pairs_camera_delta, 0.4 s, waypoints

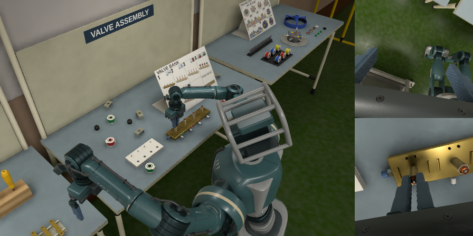R -10 35 1697, 0 75 66, 68 -49 56, 10. L -267 264 989, 0 75 66, 48 -58 66, 110. Base. Camera 2039, 0 -75 -66

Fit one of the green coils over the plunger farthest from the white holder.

R: position x=+0 y=+0 z=+0 grip=+15 | L: position x=+0 y=+0 z=+0 | base forward=+0 left=+0 turn_left=+0.0
